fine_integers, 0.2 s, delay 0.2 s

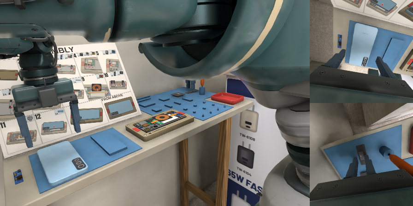R 559 -316 29, -2 0 -100, -100 5 2, 21. L 362 341 74, 0 0 -100, 1 -100 0, 92. Base. Camera -116 395 271, 77 -56 -31, -60 -80 -6
55858,-31576,2860,21569,-22696,-197,2115,36169,34072,7398,-31376,-103,-23,9154,0,0,0

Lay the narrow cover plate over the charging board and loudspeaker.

55792,-31862,2170,21569,-22703,-191,2116,36172,34074,7394,-31376,-103,-22,9154,-1,0,0
